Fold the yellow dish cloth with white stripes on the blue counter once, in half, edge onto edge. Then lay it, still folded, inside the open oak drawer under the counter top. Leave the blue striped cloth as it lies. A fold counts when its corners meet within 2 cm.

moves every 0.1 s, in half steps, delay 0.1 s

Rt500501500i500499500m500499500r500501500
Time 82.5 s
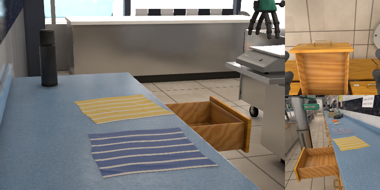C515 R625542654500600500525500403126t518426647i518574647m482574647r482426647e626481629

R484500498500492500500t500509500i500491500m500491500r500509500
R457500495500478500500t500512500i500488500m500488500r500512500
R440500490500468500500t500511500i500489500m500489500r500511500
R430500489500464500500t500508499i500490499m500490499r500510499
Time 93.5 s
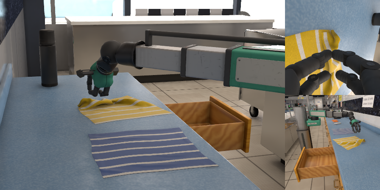C515 R457587589470566569472425560000t519493648i518506647m482512647r482488646e497546534

Ri500493497
R499500502497498503500t500504498i500495498m500496499r500504499
R496504511491492514500t500497499i500502499m500504500r500496500
R493506523483488522500t500488500i500512500m500512501r500488501
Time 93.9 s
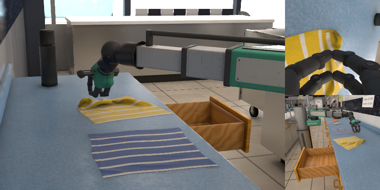C515 R457587589469567567472426561000t519494647i518506647m482507646r482493645e498546534

R491510531475484527500t500484500i500517500m500516501r500485501
R487510536469482527500r500487501
R485510539463482525500i500509500
R485510541457482523500
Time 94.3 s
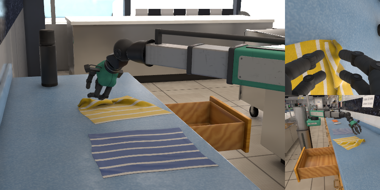C515 R455589595449570551479433571025t519479647i518520647m482520646r482480646e505546548

R484510543453480517500
R481508544451480512500
R479508544451482505500
R481508540454482498500
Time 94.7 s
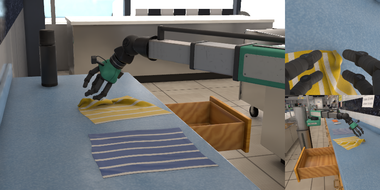C515 R450592604434574513474461588030t519477647i518523647m482523647r482476646e507546582

R482508538460484494500
R484506537464486489500
R485506529469488486500
R489506524476492489500
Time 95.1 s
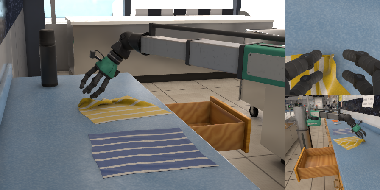C515 R447593611437577486463487592030t519477647i518523647m482523647r482476646e501546601

R495502513489496494500
hold
hold
R500502500500500500500
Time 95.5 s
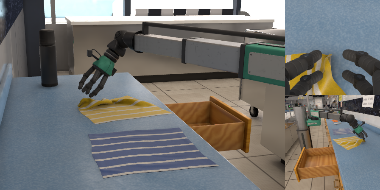C515 R446594614442578475459499591030t519477647i518523647m482523647r482476646e497546610

R497502497506502502500
R488506487522508504500
R481508478538512506500
R475506476549516501500
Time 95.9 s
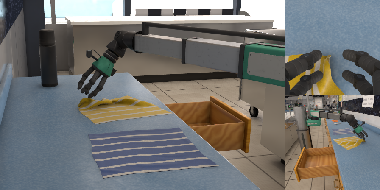C515 R444595613441579482462492592030t519477647i518523647m482523647r482476646e497546605

R475506476554518492500
R477510476550518480500
R481516482543516471500
R486522493530512460500
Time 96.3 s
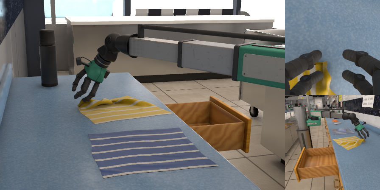C515 R439596609446582520471460587030t519477647i518523647m482523647r482476646e491546580

R493526497517512455500
R494526500505510457500
R497522501497506463500t500501500i500499500m500499500r500501500
R497514501492504476500t500506498i500492498m500492498r500508498
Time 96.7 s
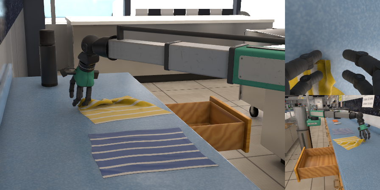C515 R438602608476590536464458583030t519477647i518523647m482523647r482476646e473546571

R499510502489502489500t500505500i500495500m500495500r500504500
R500506500491500497500t500504500i500496500m500496500r500504500
R500504500493500497500t500503501i500497501m500497501r500502501
R500504500493500495500t500504500i500496500m500496500r500503500
